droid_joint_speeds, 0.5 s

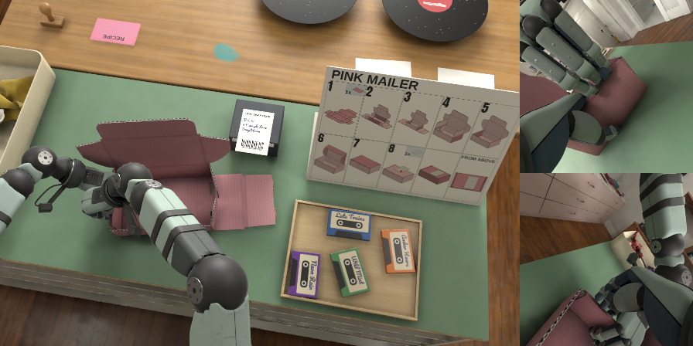R joints 117 2 44 69 5 -43 -78, 546 73 79, 2 2 -100, -3 100 2, 0, tips 12 51 97, 18 38 103, 4 34 99, -11 45 102. L joints 98 16 43 47 -7 -64 -92, 604 70 16, -3 -20 -98, 9 98 -20, 6, tips 13 -31 104, 18 -51 105, 4 -49 104, -10 -47 101. Torso joints 617. Base. Camera 225 -263 1100, 38 0 -92, 1 -100 1

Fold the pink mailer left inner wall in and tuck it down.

[0.05, 0.02, 0.01, 0.02, 0.00, -0.03, 0.02, 0.89, 0.001, -0.008, 0.000, 0.001, 0.006, -0.001, 0.000, 0.011, 0.002, 0.000, 0.008, 0.000, 0.00, 0.00, 0.00, 0.01, 0.00, 0.01, 0.00, 0.88, 0.000, 0.015, 0.004, 0.001, -0.010, 0.002, 0.000, -0.007, 0.002, 0.000, -0.008, 0.001, 0.001, 0.000, 0.000, 0.000]
